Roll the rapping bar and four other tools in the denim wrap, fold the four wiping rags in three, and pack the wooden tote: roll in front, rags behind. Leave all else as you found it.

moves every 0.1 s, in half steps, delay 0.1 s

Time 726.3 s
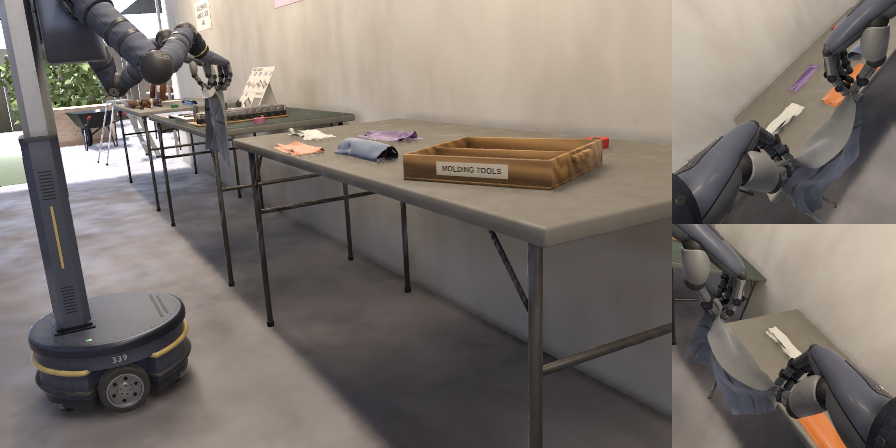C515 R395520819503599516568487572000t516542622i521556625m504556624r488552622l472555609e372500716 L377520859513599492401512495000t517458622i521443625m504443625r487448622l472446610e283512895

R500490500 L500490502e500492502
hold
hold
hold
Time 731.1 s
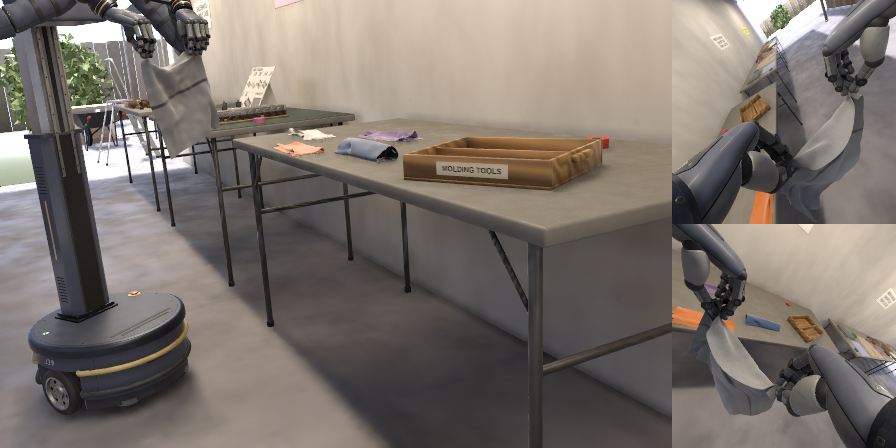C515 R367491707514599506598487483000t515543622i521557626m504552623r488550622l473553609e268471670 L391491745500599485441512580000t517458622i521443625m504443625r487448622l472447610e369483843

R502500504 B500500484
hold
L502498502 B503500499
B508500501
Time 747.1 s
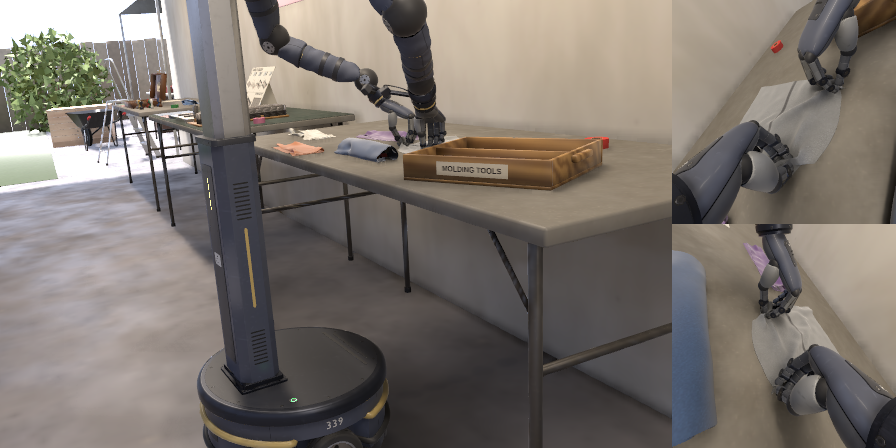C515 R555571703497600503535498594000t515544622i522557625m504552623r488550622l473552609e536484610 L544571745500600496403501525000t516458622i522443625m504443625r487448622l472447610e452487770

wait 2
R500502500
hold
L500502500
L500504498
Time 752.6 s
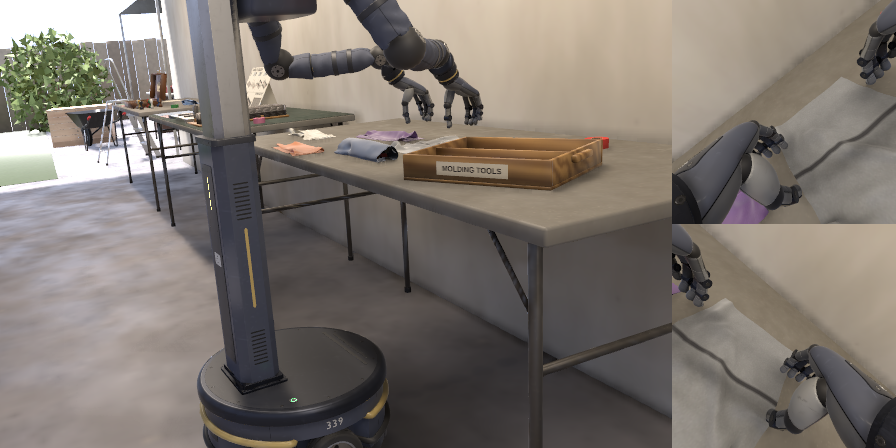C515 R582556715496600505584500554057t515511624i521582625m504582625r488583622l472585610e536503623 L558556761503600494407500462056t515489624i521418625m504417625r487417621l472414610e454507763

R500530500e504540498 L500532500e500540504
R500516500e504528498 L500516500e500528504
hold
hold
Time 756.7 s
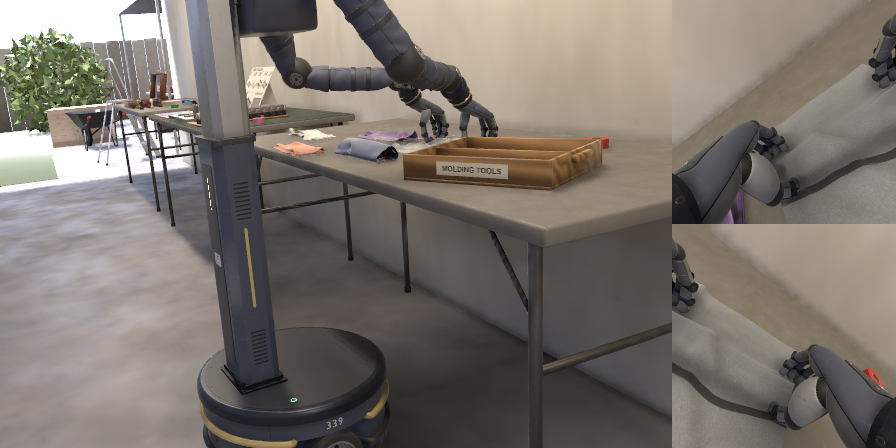C515 R594572720499600506589498545038t516523624i521575625m504579625r488577622l472579610e537510635 L571572765504600495411502455038t516476623i521425625m504421625r487423621l472421609e468513758

Rt500508498i500492499m500493500r500493500l500493500 L498508498500500500500t500492498i500507499m500508499r500507500l500507500
R498508498t500506499i500494499m500494500r500494500l500494500 L496510498t500494499i500506499m500507500r500507500l500507500
Rt500505499i500495499m500495500r500495500l500495500 Lt500495499i500505499m500506500r500506500l500505500
R498508498t500504500i500496500m500496501r500495500l500496500 Lt500495499i500505499r500505500l500504500
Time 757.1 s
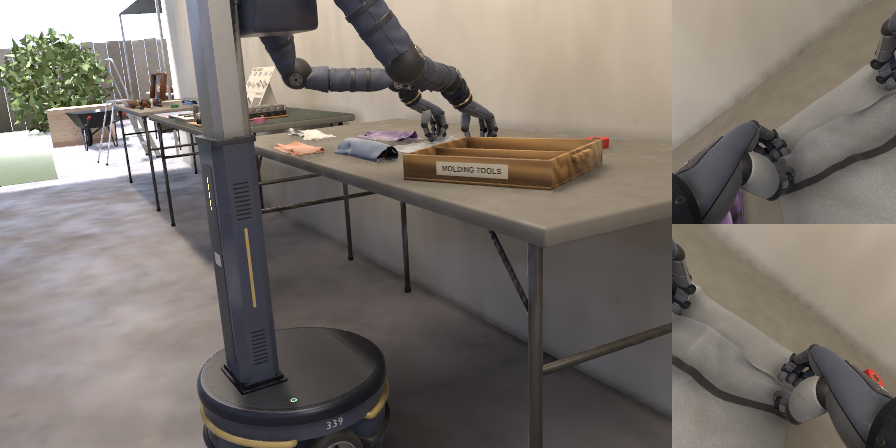C515 R594572720500600507589497545016t516536621i521565624m504570623r488569622l472571610e537510635 L571572765505600496411503455017t516464621i521434624m504430623r487431622l472429609e467514757

Rt500504500i500496500m500497501l500496500 Lt500496499i500504500m500503501r500504500l500504500
R498510498500500500500t500504499i499496500m500497501r500496500l500496500 L498510500500500500500t500496499i500504500m500503501r500503500l500504500
R498510498t500504499i499496500m500497501r500496500l500496500 Lr500503500
Rt500504499i500496500m500497501r500496500l500496500 Lt500496499i500503499m500503500r500503500l500503500
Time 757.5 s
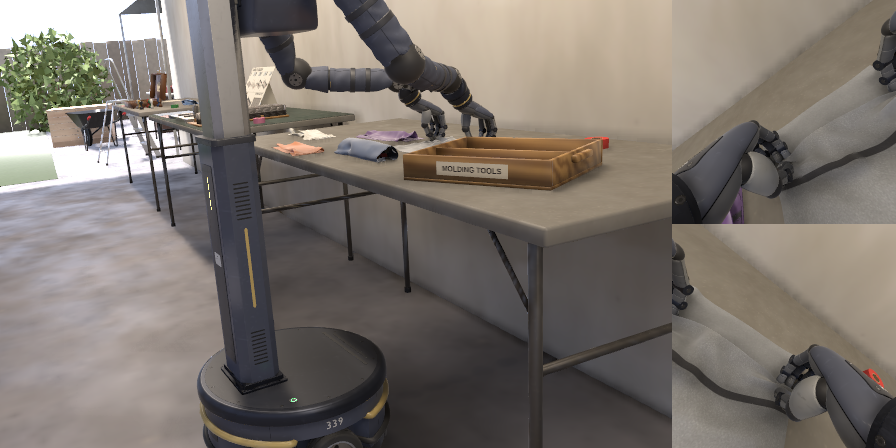C515 R594572720500600507589497545007t516541621i521560624m504564623r488564622l472566610e537510635 L572572765506600496411503455007t516460620i521439624m504435623r487436622l472434609e467514757

Ri500497499m500498501r500497500 Li500503499r500503500l500503500
Rt500504499i500497499m500498501r500497500l500497500 L498510498t500496500m500502501
Rt500505499i500496499m500498501 L498510498i500503500r500502500
R498510498498500500500r500498500l501498500 Lm500501501l500501500
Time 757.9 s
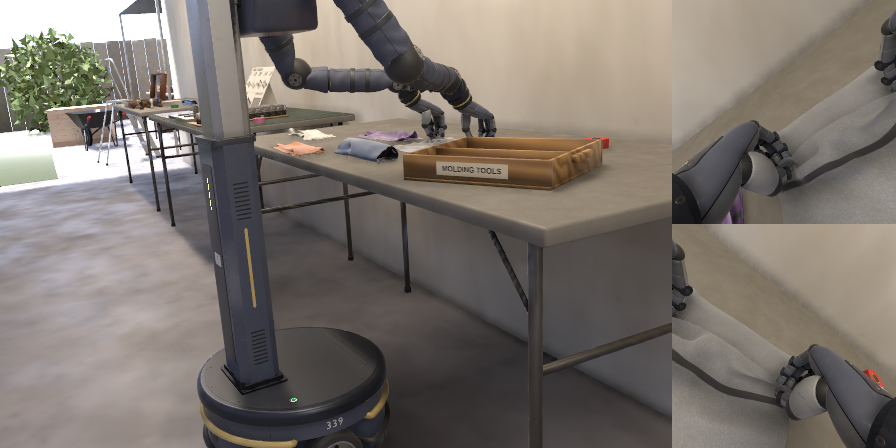C515 R594572720500600507589496545002t516542621i521558623m504560623r488560622l472562610e537511635 L572572765506600496411504455001t516457620i521442623m504439623r487440621l472438609e467514757

Rm500498501 Lt500496499i499504500m500502501r500502500l500502500
Rt500506498i500495499m500498500r500498500l500498500 L498512500500500500500i499505499r500503500l500503500
R498512498500500502500i500494499 Lt500495498m500502500
Rm500498500r500498500l500498500 Lt501494498i500506498m500502500r500502500l500502500
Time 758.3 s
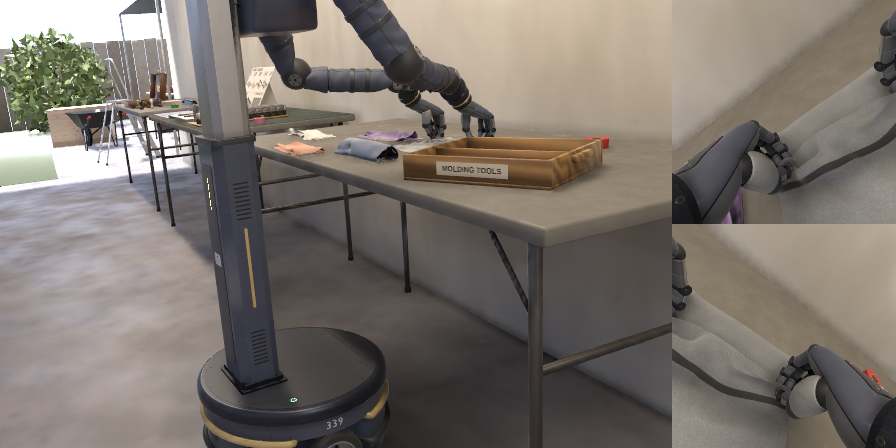C515 R594572720501600507589496545001t516543621i521558624m504559623r488558622l473559610e537511635 L572572765507600496411505455000t516457621i521442624m504441623r487442621l472440609e467514757

R498510498t500507498m500497500
Ri499494498 L498510500
Rr500499500l500499500 Lr500501500l500501500
R498512498t500508497i500493498m500497500
Ri500493498r500499500
Rl500499500 Lm500502500
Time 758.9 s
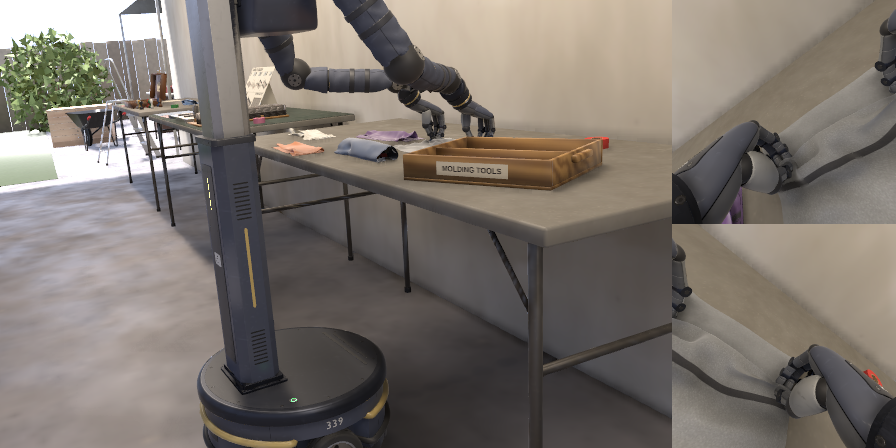C515 R594572720501600507589496545001t517542622i521558625m504558624r488555622l472557610e537511634 L572572765507600497411505455000t516457621i521442624m504442623r487444621l472443609e467514757

Rr500499500
R498510498t500509497i500492498 L498508500
R496506496 L496504500
R494498494m500496499r500499500l500499500 L494496500
R491488493500500500500t500510496i499492497 L492484499500500500500t500493497
R485474491502500496500r500499500l500499500 L486470497502500498500r500501500
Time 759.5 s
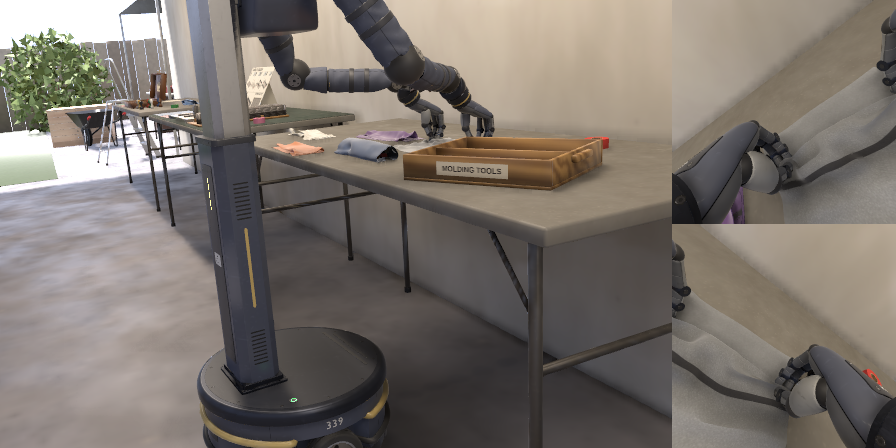C515 R593571720501600507589496545001t517542622i522557625m504558625r488554622l472556610e536511634 L571572765506600496411504455000t516457621i521442624m504442624r487444621l472443609e466514757

R479464489504500494500 L477462492504500494500i500507498
R473460486503500492500 L471462486503500492500
R469462482503500490500 L467466482505498492500l500501500
R467466482505498490500 L466468480505500490500m500502500
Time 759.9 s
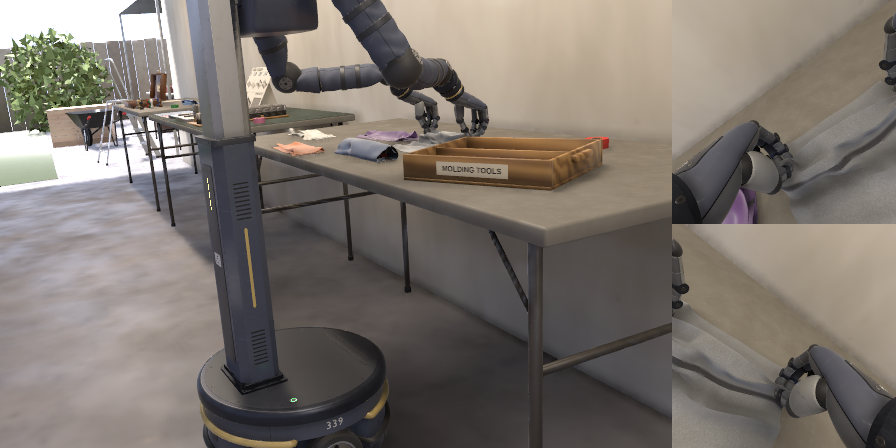C515 R589564717506599509589490545001t517542622i521557625m504557625r488553622l472555610e534512628 L566564763511599499411509455000t516457621i521443624m504442624r487445621l472443609e459516758

R464470481507500489500 L462468479505500488500
R461474481507500487500 L459472481505500488500i499507498
R459480481505500488500 L458478479507500487500t501492497
R459490481507500487500e469508464 L459490481507500487500m500502499r500501500
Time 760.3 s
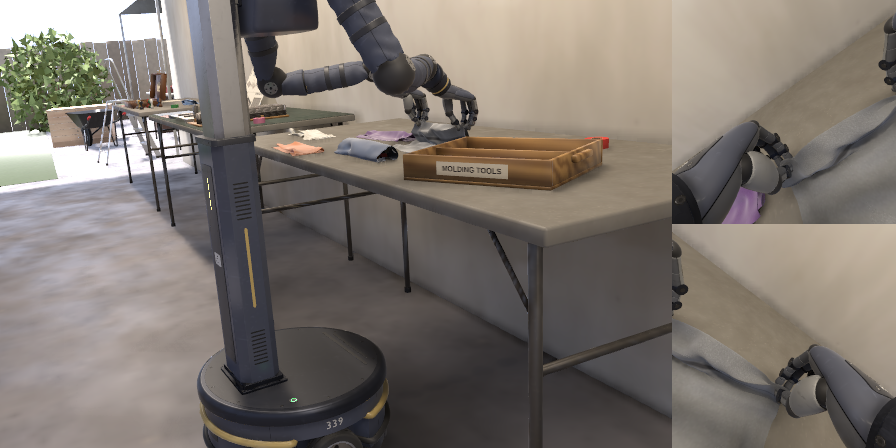C515 R581557713515598514588480544000t517542622i521558625m504557625r488553622l472555610e529515619 L558558759520598503412519456000t516457621i521443625m504443624r487445621l472444609e448518757

R460506479507500485500e465508462 L461506481507500485500m500503499l500501500
R460520479507500485500 L461518481507500485500t501491497
R458528479507500485500 L461526481507500485500
R458532479507500487500 L461530481507500487500i500508497e448504470
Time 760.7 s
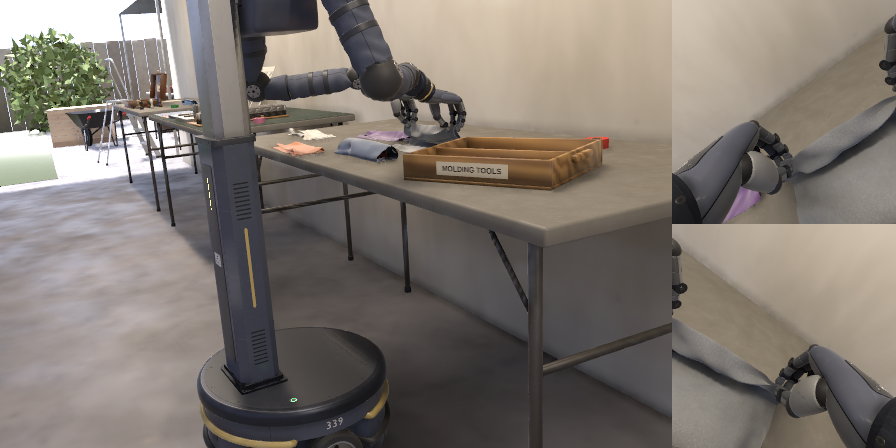C515 R573559709525595519585469543000t517542622i521558625m504557625r488553622l472555610e521517612 L550559755530595508415530457000t516457622i521443625m504443624r487446621l472444609e436520752

R459532481505500488500 L462532479507500487500e452502467
R463530483505500488500 L464530481505500488500e453502461
R465528485505500490500 L467528482505500490500r500501500
R471524486505500492500 L471524486505500492500
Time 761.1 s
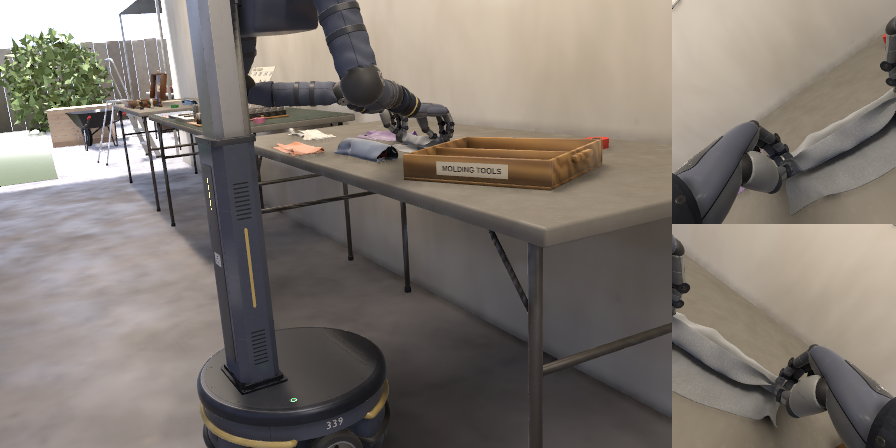C515 R565565705533591523582460541000t517542622i521558625m504557625r488553622l472555610e511519607 L542565751538591513418540458000t516457622i521443625m504443624r487446621l472444609e425521745

R479516489504500494500 L479518489504500494500
R487510493502500496500 L487512493502500496500
hold
hold
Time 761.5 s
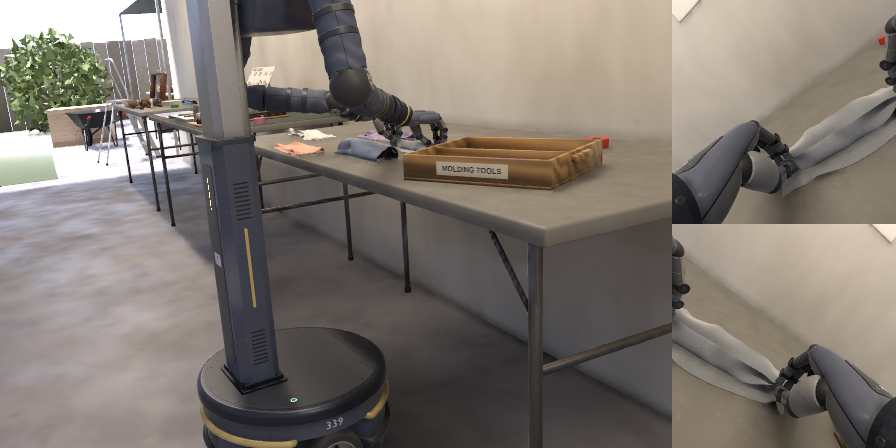C515 R561568703537589525580456541000t517542622i521558625m504557625r488553622l472555610e505520604 L538568749542589515420544460000t516457622i522443625m504443624r487447621l472444609e420521738

R500500500
hold
hold
L498500498
R498502498502500498500
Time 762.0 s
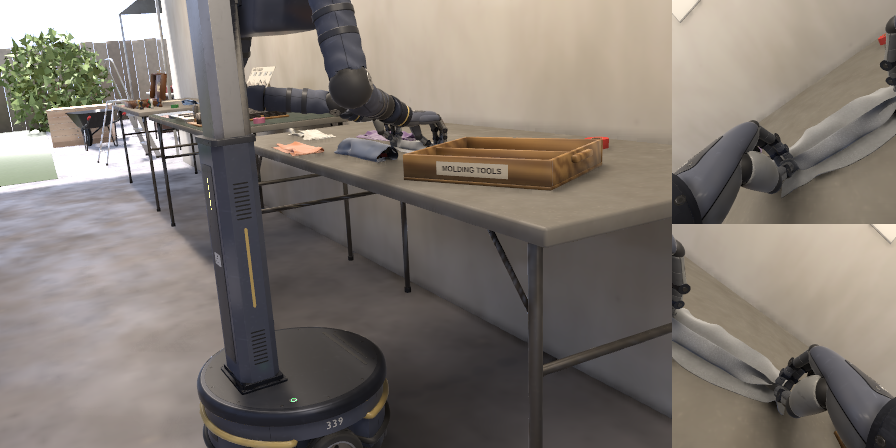C515 R561568703537589525580456541000t517542622i521558625m504557625r488553622l472555610e504520604 L539568749542589515420544460000t516457622i522443625m504443624r487447621l472444609e419521738

R494502498 L496500496502500498500
R492502497502500498500 L494500494502500496500
R494500496 L492502495
R496500496500500498500
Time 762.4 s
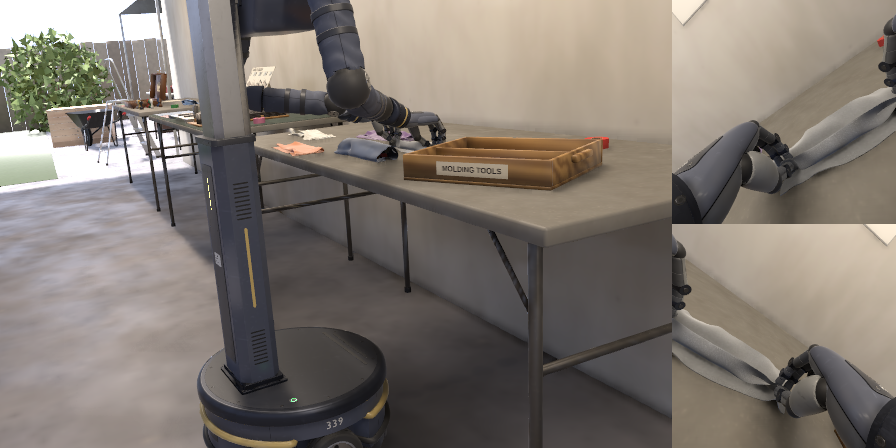C515 R560569703538589526579454540000t517542622i521558625m504557625r488553622l472555610e503520604 L538568748544589515421546460000t516457622i522443625m504443624r487447621l472444609e418521736

L498500498
R498500500
hold
hold
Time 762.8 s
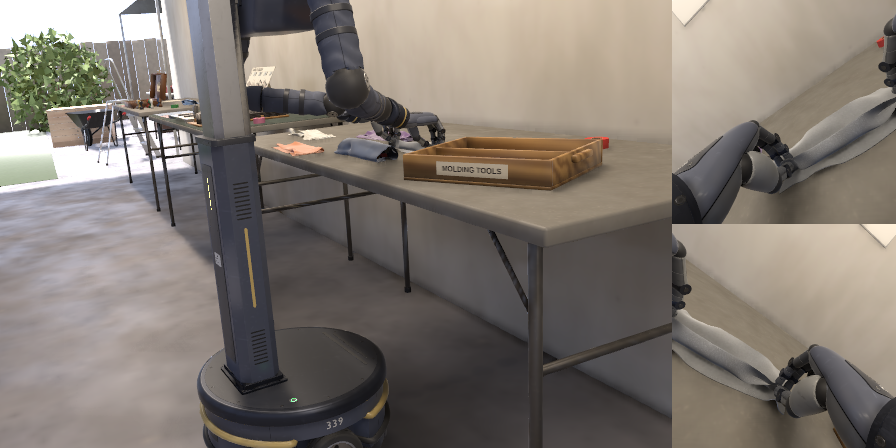C515 R560569703539588526579454540000t517542622i521558625m504557625r488553622l472555610e503520603 L537568748544589515421546460000t516457622i522443625m504443624r487447621l472444609e418521735

hold
Rt500508497 Lt500493498i499507498r500499500
Rt499501500i500496499m500499500r500503500l500503500 Lt499500500i499503499m501500500r500496500l500497500
Rt499491502i500503500m500504500r500507500l501506499 Lt499509502i500497500m500495501r500492500l500493500
Rt498489502i500505500m500505500r500507499l500507499 Lt499511502i500495500r500491500
Rt499489502r500507500l500507500 Lt499512502i500494501m500495501l500494500
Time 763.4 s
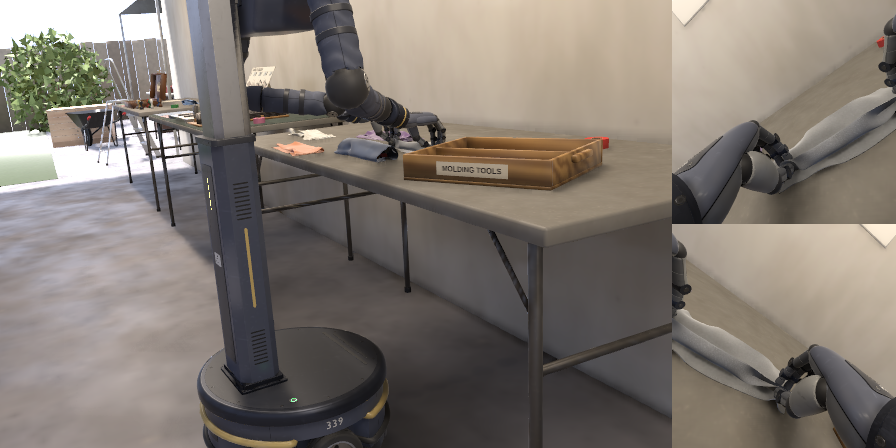C515 R560569703539588526579454540006t516538623i521558625m504559625r488557622l473559609e502520603 L537568748544589515421546460005t515461623i521442625m504441625r487442621l472440609e418521735

Rt499495501 Lt500506501i500497501m500498500
Rt500499500 Lt500502500
Rr500501500l500502500 Ll500499500
Rt500496500i500504500m500504500r500504500l500505500 Lt500503500i500496500m500496500r500496500l500495500
Rt500496500r500504500
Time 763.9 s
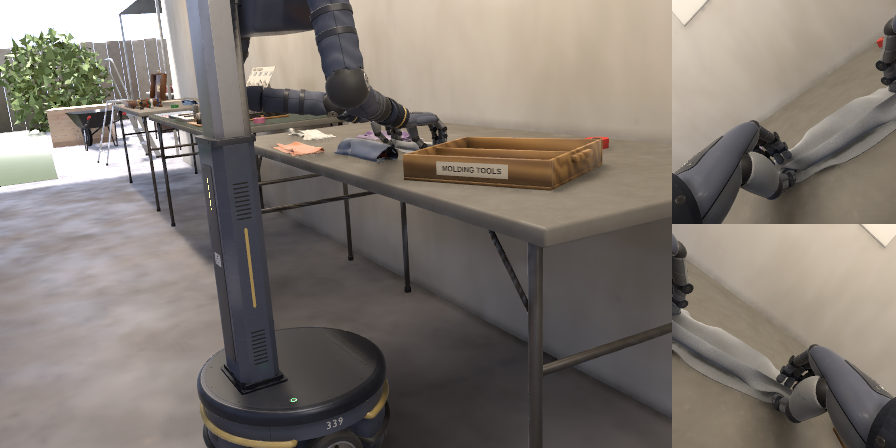C515 R560568703539588526579454540016t515531624i521563625m504563625r488563622l472565609e502520603 L537568748544589515421546460017t515469624i521437626m504437625r487437621l472435609e418521735

Ri500503500
hold
Lt500501500
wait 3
R498498498 L496498498
R492496497t500499500i500501500m500501500r500501500 L492496497500500498500t500501500m500499500r500499500
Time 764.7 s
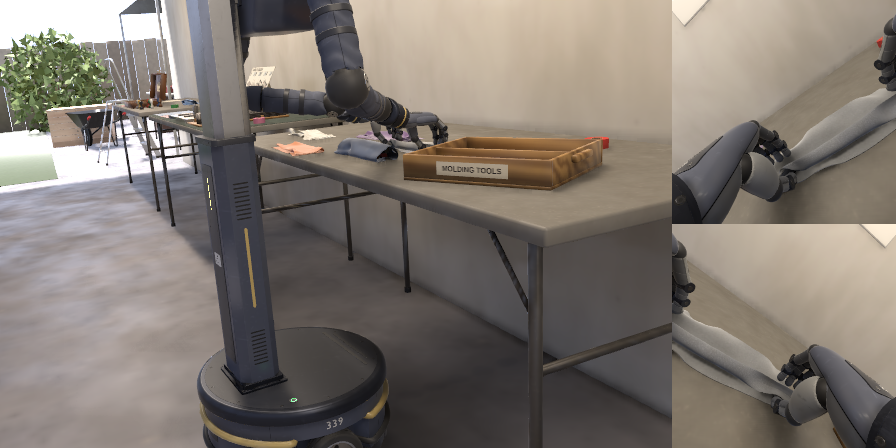C515 R560568703539588526579454540024t515527624i521566625m504566625r488567622l472569609e502520603 L537568748544589515421546460024t515472624i521433626m504434625r487433621l472431609e418521735

R486492495 L488494495
R479486491t500498500i500502500m500502500r500502500l500502500 L483488493t500502500i500498500m500498500r500498500l500498500
R479480489498500504500r500502500 L479482491498500504500
R481476491497500508500t500496500i500503500m500504500r500504500l500504500e507494483 L479476491497500508500t500504500i500496500m500496500r500496500l500496500
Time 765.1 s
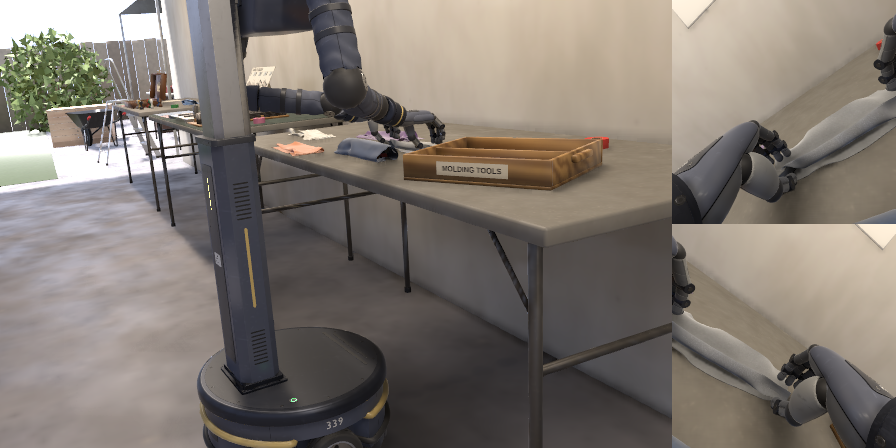C515 R557567702539588526579454540026t515527624i521567625m504568625r488568622l472569609e501519602 L535567747544588515421547460026t515473624i521433626m504433625r487432621l472431609e415520734

R487470493495500512500i500503500 L487470493495500512500m500497500
R492464495491500517500t500496500i500504500m500504500r500504500l500504500 L492468495491500517500t500504500i500497500m500497500r500497500l500497500
R494462496489500519500t500496500i500503500m500503500r500503500l500503500 L492464495489500519500t501503500i500497500m500497500r500497500l500497500
R494462496489500519500t500496500i500504500m500503500r500504500l500504500 L492462495489500521500t501504500i500497500m500497500r500497500l500496500
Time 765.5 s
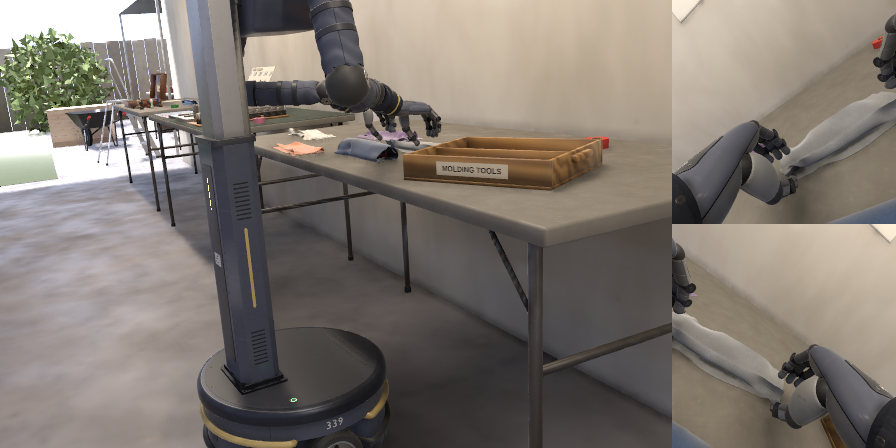C515 R553561700531592522583462542034t515523624i521571625m504572625r488572622l472574609e503518599 L531561745537592512418538458033t514477624i521429626m504429625r487428621l472427609e413519741

R494460496489500521500t501495500i500504500m500504500r500504500l500504500 L494458496491500521500t500505500i500495500m500495500r500495500l500495500
R496460496489500521500i500504500l500504500 L498458496489500521500t500503500i500497500m500497500r500497500
R500456500489500521500t500494500i500505500m500505500r500505500l500505500 L500458498487500521500t500506500i500494500m500494500r500494500l500495500e540502531
R500454502490500523500t500497500 L502456500490500523500t500503500i500497500m500497500r500497500l500497500
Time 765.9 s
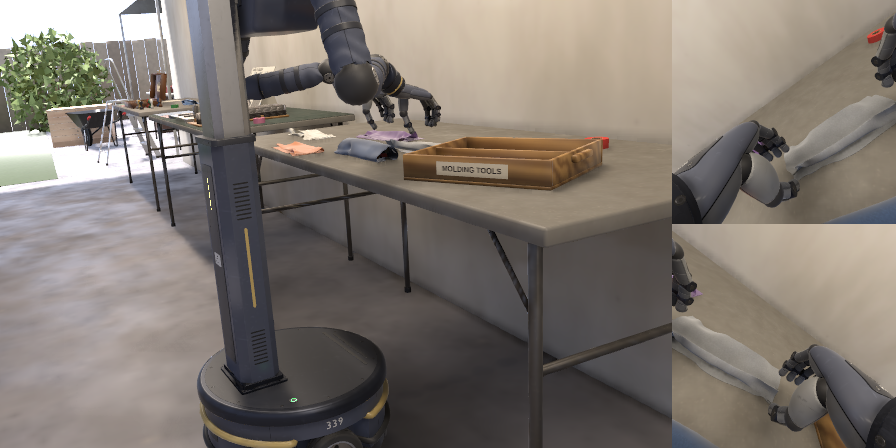C515 R552552699517597515587478544043t515518624i521576625m504576625r488576622l472578609e508518600 L529553744523597505413522456043t515482624i521424626m504424625r487424621l472421609e418519747

R502456502489500521500t500494500i500506500m500506500r500506500l500506500 L502456500490502523500t500507500i500494500m500494500r500494500l501496500
R502462500489500519500t500497500i500503500m500503500r500503500l500503500e536498527 L502458500489500519500t500503500i500497500m500497500r500497500l500497500
R502470500493500515500t500495500i500504500m500504500r500504500l500504500 L500470500493500515500t500505500i500495500m500495500r500495500l501497500
R500480500495498510500t500497500 L500480500495500510500m500497500l500497500
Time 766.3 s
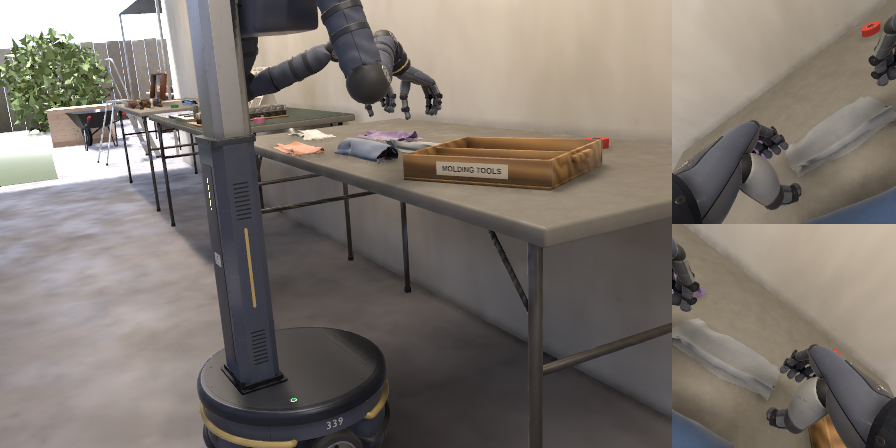C515 R551544698502600508589495545055t515512624i521582625m504582625r488582622l472585609e515518606 L529544744507600497411505455054t515488624i521419626m504418625r487418621l473416609e427520752

R498490500
hold
hold
B499500501
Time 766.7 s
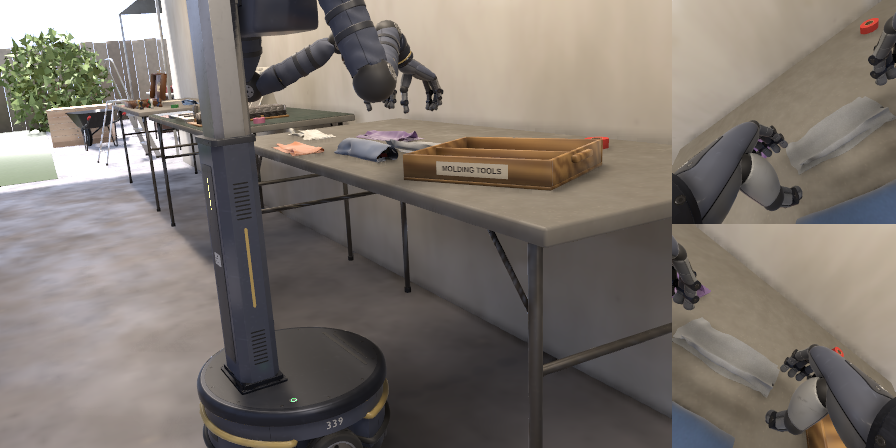C515 R551541698497600505589500546060t515509624i521584625m503584625r488585622l472587609e517518608 L528541743503600495411500455060t515491624i521416626m504416625r487415621l473413609e431520752

B490500501
B475500500
B461500500
B455500500
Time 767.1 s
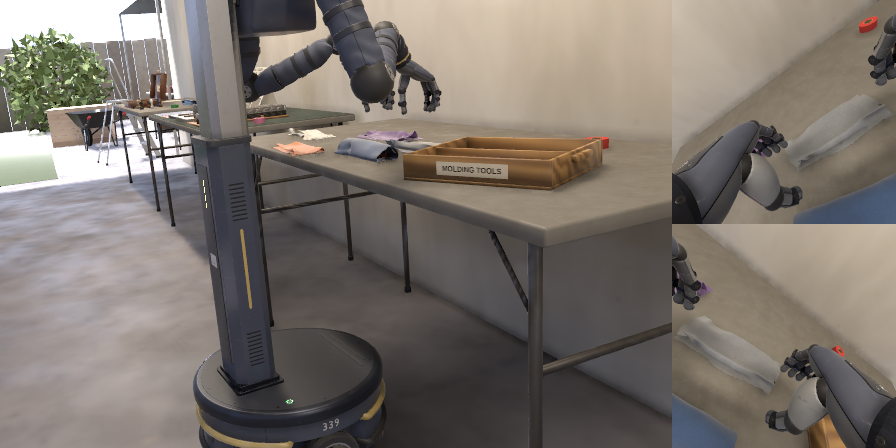C515 R548542697497600505589501546060t515509624i521584625m503584625r488585622l472587609e513518606 L526542742502600494411499455060t515491624i521416626m504416625r487415621l473413609e427520750

B457500500
B467500500
B484500500
hold
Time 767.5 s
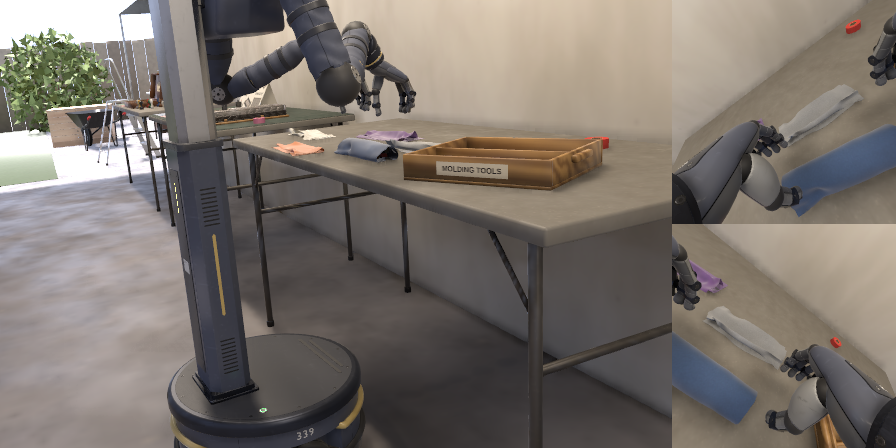C515 R530540688498600506589499546060t515509624i521584625m503584625r488585622l472587609e498518598 L508541733504600495411501455060t515491624i521416626m504416625r487415621l473413609e411520742

hold
hold
hold
hold
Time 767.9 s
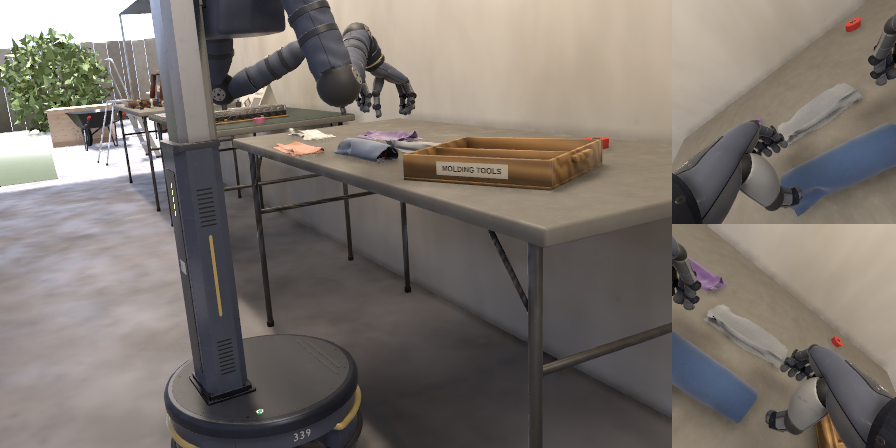C515 R532541688497600505589500546060t515509624i521584625m503584625r488585622l472587609e497518598 L509542733503600494411500455060t515491624i521416626m504416625r487415621l473413609e411520742

hold
hold
R498506506502498502500t500499500i500502500m501502500r500502500l501501500 L502506502498502500500t500502500i500499499m500499500r500499500l500499500
R491510513t500497500i500504500m501504500r500504500l501503499 L500510500496506498500t500504500i500496499m500496500r500496500l500496500
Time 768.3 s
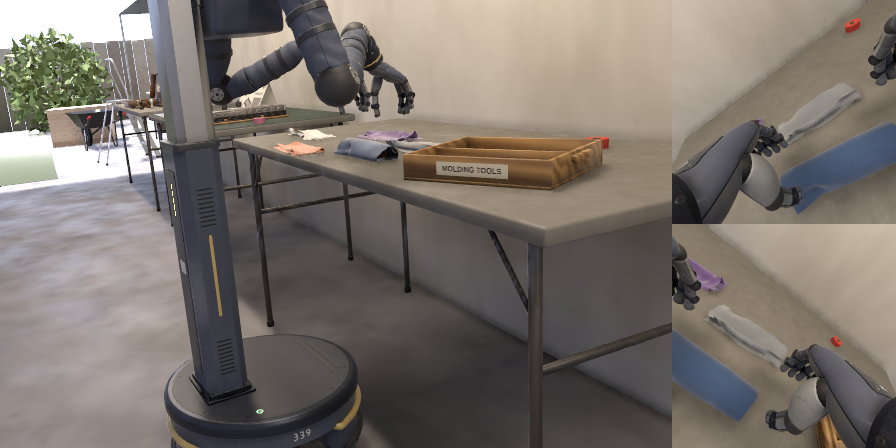C515 R531541688497600505589500546060t515509624i521584625m503584625r488585622l472587609e497518598 L508541733503600495411500455060t515491624i521416626m504416625r487415621l473413609e411520742

R482518521504496504500t500495500i500506500m500506500r500506500 L498518498494510498500t500505500i500495500m500495500r500495500l500495499
R478526532508492503500t500497500i500503500m500503500r500503500l500501500 L498524498492514497500t500503500i500497500m500497500r500497500l501500500
R477534538510490505500t500492500i500507500m500507500r500507500l500505499 L500530500490516497500t500507500i500493500m500493500r500493500l500494498
R475536540510490505500t500496500i500503500m500503500r500503500l500503499 L500534500490516497500t500503500i500497500m500497500r500497500l500497499
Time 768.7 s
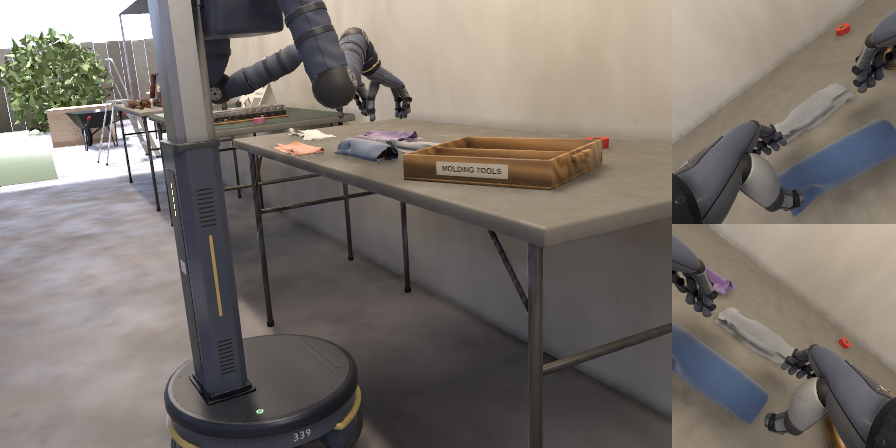C515 R528545692495599509587500549069t515505624i521589625m504589625r488590622l473590609e495519599 L508545732504599490408499461069t515495624i521411625m504411625r487411621l473409609e408519744

R475532538510492505500t500491500i500508500m500509500r500509500l500508497 L500532500490516495500t500509500i500491500m500491500r500491500l499492497
R476528534508492505500t500496500i500503500m500504500r500503500l499505498 L500528498490516495500t500503500i500497500m500497500r500497500l500498499
R482522525506494506500t500493500i500506500m500507500r500506500l499507497 L500522498492512497500t500507500i500494500m500493500r500493500l499494497
R489516517504496504500l499505498 L500514500496508498500
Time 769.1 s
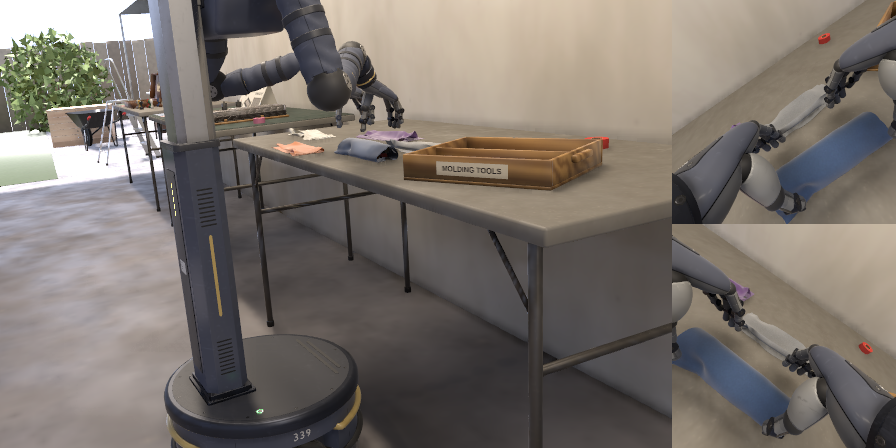C515 R522552701490598515584500555085t515497624i521597626m504597625r487597622l473595607e492520601 L508552732505598482404500472085t515503624i521403625m504404625r487403622l472403606e404517748

R497508508m500503500 L500506500
Rl500502499 Ll500499500
hold
hold
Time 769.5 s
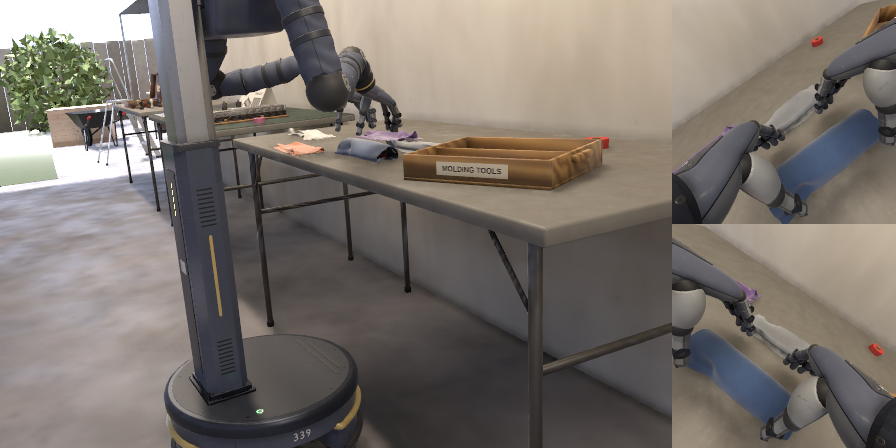C515 R521554703488598517583501556092t515493624i521600625m504600625r487600622l472600605e492520602 L509554732505598480403500476092t515507624i521400625m504400625r487399622l472399604e404516750

hold
hold
L502500498
hold
hold
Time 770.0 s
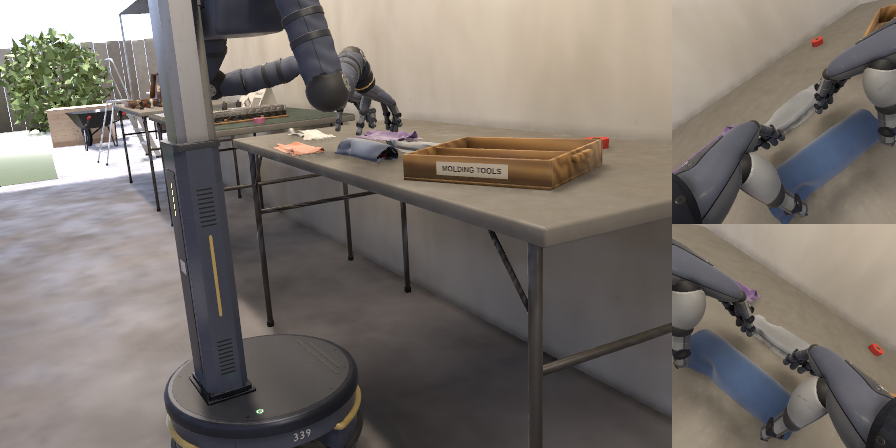C515 R521554703488598517583500556092t515493624i521600626m504600625r487600622l472600604e492520602 L509554732505598480403500476092t515507624i521400625m504400625r487399622l472400605e404516749

hold
R500506500 L500506500
R500514500 L500514498
R500526500 L500528498
R500536500 L500538500
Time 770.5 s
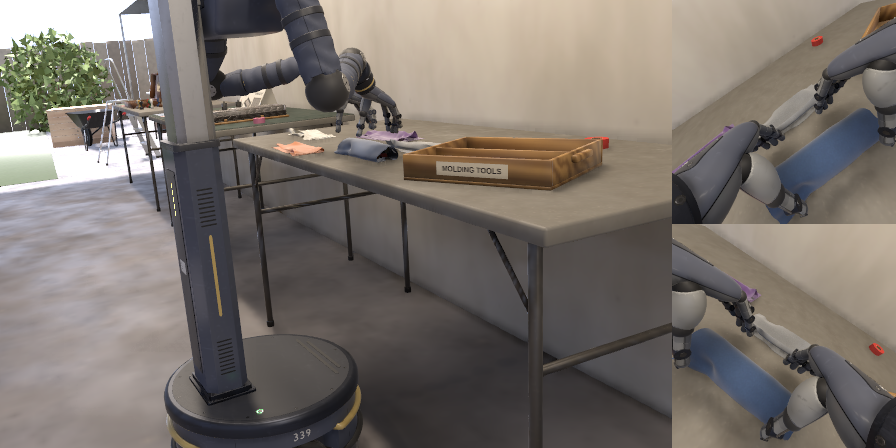C515 R521555703488598517583501556092t515493624i521600626m504600625r487600622l472600604e492520602 L509555732505598480403500476092t515507624i521400625m504400625r487399622l472400605e404516749

R502542498 L500544500
R502544498e498500494 L498548500
R502544500e498500496 L498548500
R500540500e494500498 L500544500
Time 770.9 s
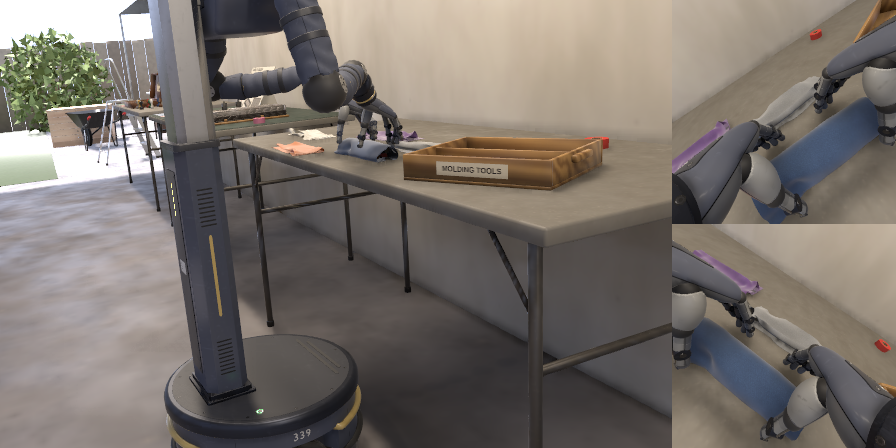C515 R521564703488598517583501556092t515493624i521600626m504600625r487600622l472600604e490520601 L509564731505598480403500476092t515507624i521400625m504400625r487399622l472400605e403517747

R498530500e492502501 L500532500
R498520500e494502500 L500520500
R500510500e498502500 L500508500
Re498500500
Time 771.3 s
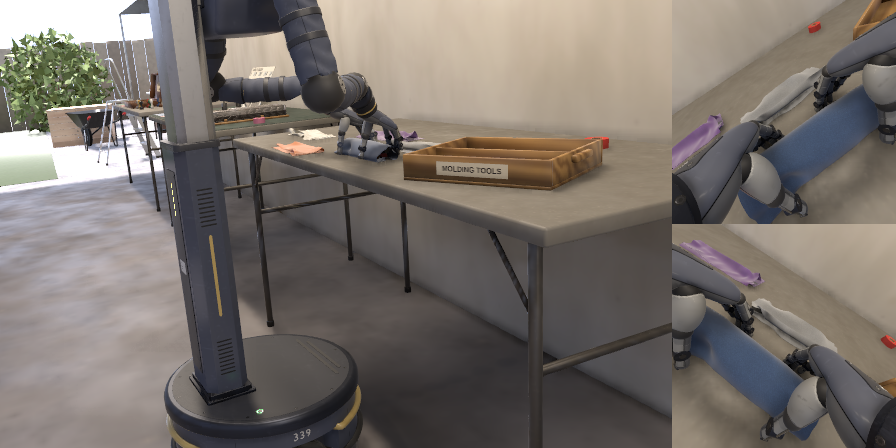C515 R521570703488598517583501556092t515493624i521600626m504600625r487600622l472600604e489521602 L509571732505598480403500476092t515507624i521400625m504400625r487399622l472400605e403517746

R500500500
hold
Rt500504500i500496500m500496500r500497500l500497501 Lt500496500i500504500m500504500r500504500l500502501
Rt500505500i500495500m500495500r500496500l500496502 Lt500496501i500502500m500501500r500505500l500504502
Rt500503500i500498500m499500500 Lt500491502i499504501m500503500
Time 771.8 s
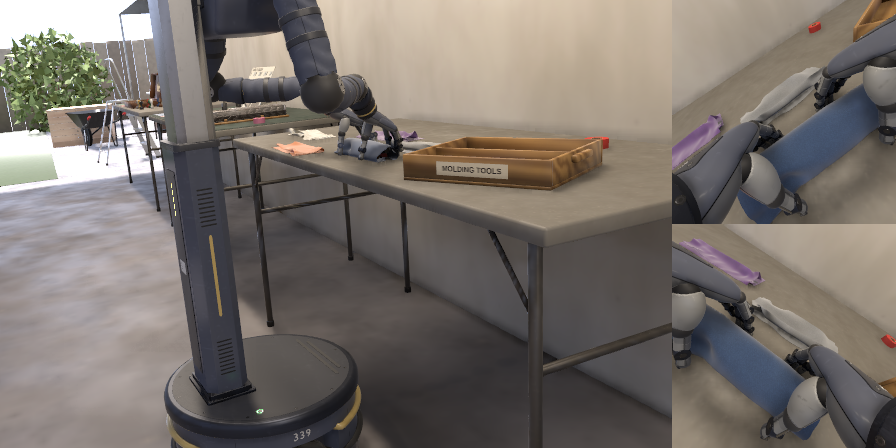C515 R521571703488598517583500556088t515495625i521597626m504598625r487599622l472598605e489521602 L509571732505598480403500476088t515505625i521402626m504401625r487401622l472401605e403517746

Rt500505501i500498500m500499500 Lt500486501i499506501m500504500
Rt501500500i500501500 Lt501486501i500508501m500505500
Rt500505501i500497500m500497500
Rt500500499m500497500r500498500l500497501 Lt500498500i500502500m500503501r500506500l501504502
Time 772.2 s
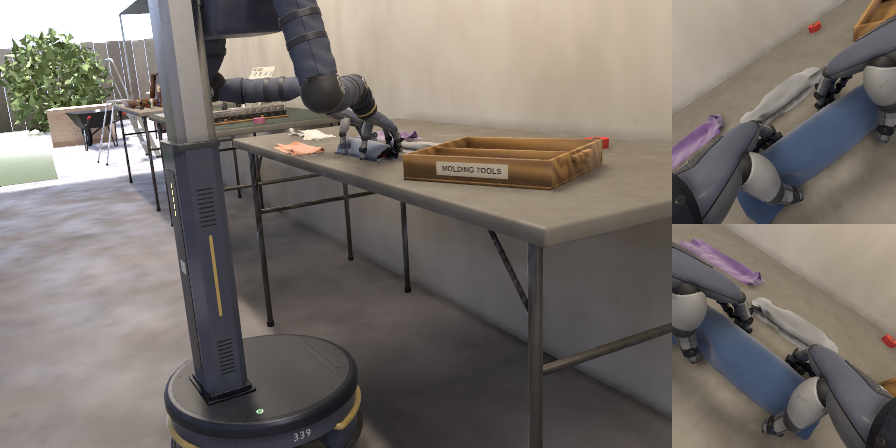C515 R521571703488598517583500556082t515499625i521596626m504597625r488597622l472597606e489521602 L509571732505598480403500476069t515491626i521409627m504404625r487404622l472404607e403517746

Rt500502500i500496500m500495500r500496500l500496502 Lt500496499i500503499m500504500l501505502
Rt500501499i500497500m500495500 Lt500495499i500503500m500504500r500505500
Rt500501500i500499500m500499500r500496500 Lt500494499i500503500m500505500r500503500l500503501
Rt500507500i500497500m500499500r500494500l501496501 Lt500493499i500505500m500506500r500506500l500505501
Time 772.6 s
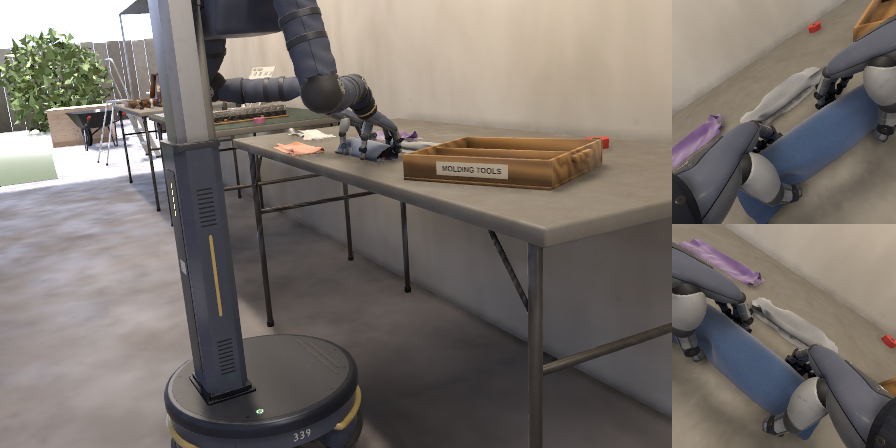C515 R521571703488598517583500556075t515501625i521591626m504591625r488593622l472593608e489521602 L509571732505598480403500476063t515488625i521412626m504408625r487410622l473408608e403517746

Rt500502500i500499500 Lt500497499i500504499r500506500l500505501
Rt500507500i500497500m500497500r500496500l500497501 Lt500499499i500504499m500506500r500507500l500506500
Rt500498500i500501500m500499500r500503500l500503499 Li500504499m500505500r500507500l500506500
Rt500502500i500497500m500496500r500498500l500499500 Ll499502500
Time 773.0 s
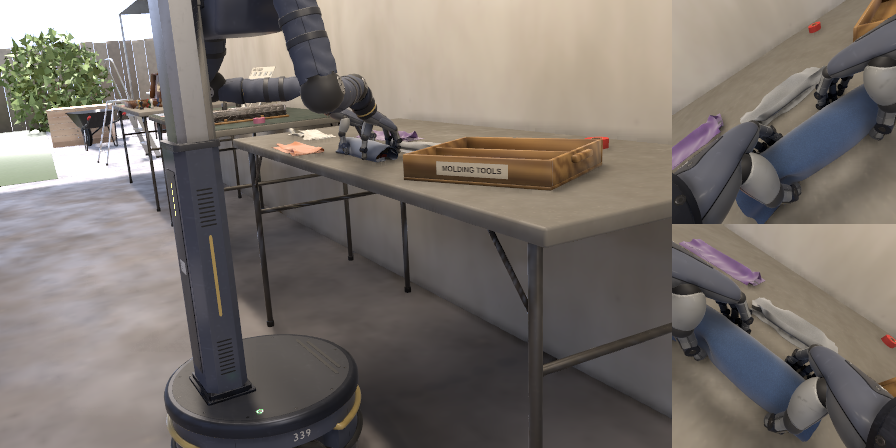C515 R521571703488598517583500556068t515506625i521589626m504590625r488587622l472589609e489521602 L509571732505598480403500476057t515486624i521416625m504413625r487417622l473416609e403517746

Rt500502500i500499500m500499500r500497500l500497500 Lt500501500i500502500r500501500l499500500
Rt500509500i500496500m500498500 Lt500503500i500499500m499500500r500497500l500497500
Rt500514499i500494500m500497500r500497500l500498500 Lt500504500i500498500m500499500r500494500l500495500
Rt501514499i500492500m500496500r500497500l500498500 Lt500504500
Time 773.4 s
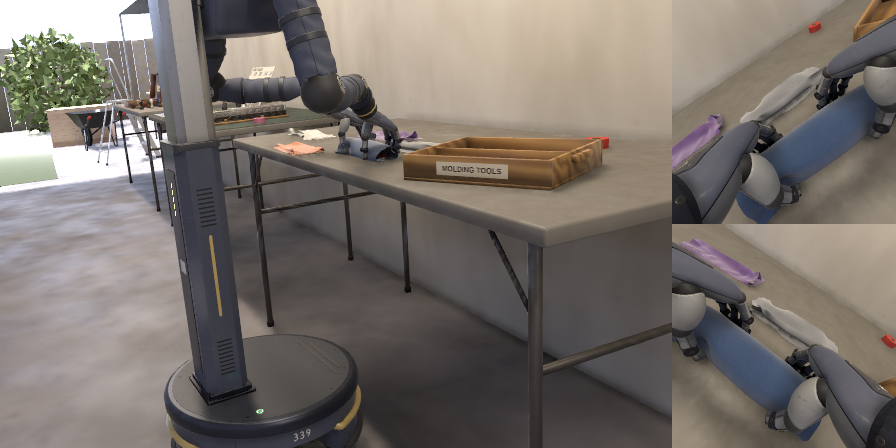C515 R521571703488598517583500556062t515510625i521587626m504588625r488585622l472587609e489521602 L509571732505598480403500476057t515488624i521416625m504416625r487418622l472416609e403517746

Rt501512499i500493500m500494500r500496500l500496500
Rt501510499i500492500m500494500r500494500l500494500 Lt500496500i500505500m500504500r500504500l500504500
Rt500509498i500491499m500494499r500494500l500494500 Lt500494500i500503500m500501500r500506500l500507500
Rt500507499m500495499r500494500l500495500 Lt501488499i500506500m500502500
